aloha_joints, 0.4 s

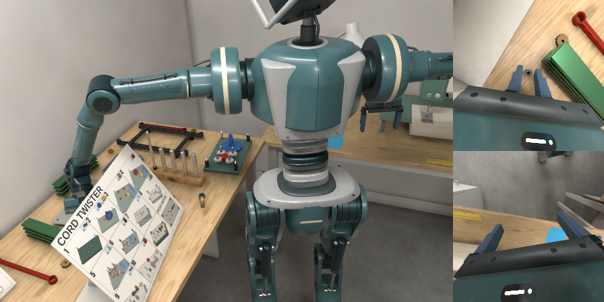R joints 69 88 -96 135 -110 72 -130, 273 -332 149, 0 0 -100, 0 100 0, 110. L joints 58 98 -136 68 119 -47 -37, -40 682 32, -47 -6 -88, -13 99 0, 24. Torso joints 483. Base. Camera -903 210 869, 84 2 -55, -3 -100 -7
[1.010, 1.703, -2.380, 1.181, 2.072, -0.819, -0.639, 0.22, 1.208, 1.538, -1.670, 2.360, -1.919, 1.259, -2.263, 1.00, 0.483, 0.000, 0.000, 0.000]

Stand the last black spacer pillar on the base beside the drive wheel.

[1.005, 1.659, -2.430, 1.153, 2.141, -0.786, -0.664, 0.22, 1.208, 1.538, -1.670, 2.360, -1.919, 1.259, -2.263, 1.00, 0.483, 0.000, 0.000, 0.000]
